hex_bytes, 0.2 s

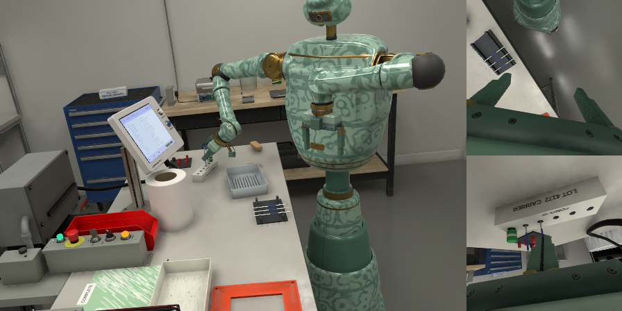R -204 691 1748, -64 70 31, -43 1 -90, 2. L 234 497 1229, 0 100 0, 74 0 -67, 110. Base. Camera 769, -4 37 93, 99 11 0

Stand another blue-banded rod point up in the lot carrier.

800800800800800800DFD800800800800800800000800800800
